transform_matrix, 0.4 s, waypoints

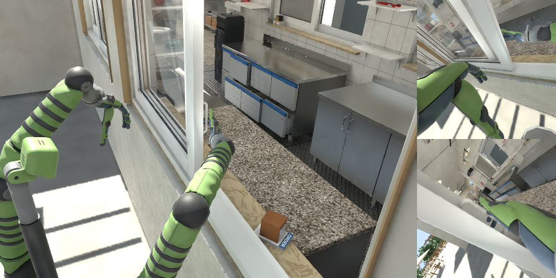R 721 -151 348, 24 96 -10, 97 -25 -5, 0, tips 73 112 92, 24 89 125, 4 84 130. L 365 -6 456, 0 0 -100, -100 0 0, 118, tips 15 27 141, 23 -110 144, 6 -110 144. Camera -496 -668 1028, 82 30 -49, 35 -94 1
right matrix: 0.076 0.967 0.245 0.721 0.084 -0.251 0.964 -0.151 0.994 -0.053 -0.101 0.348; gripper: 0.000; thumb: 0.073 0.112 0.092; index: 0.024 0.089 0.125; middle: 0.004 0.084 0.130
left matrix: 0.000 -1.000 -0.004 0.365 -1.000 0.000 -0.001 -0.006 0.001 0.004 -1.000 0.456; gripper: 0.118; thumb: 0.015 0.027 0.141; index: 0.023 -0.110 0.144; middle: 0.006 -0.110 0.144

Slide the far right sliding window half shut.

right matrix: 0.077 0.959 0.273 0.639 0.079 -0.279 0.957 -0.241 0.994 -0.052 -0.097 0.350; index: 0.021 0.074 0.119; middle: 0.005 0.083 0.129
left matrix: -0.003 -1.000 -0.001 0.360 -1.000 0.003 0.000 -0.010 0.000 0.001 -1.000 0.457
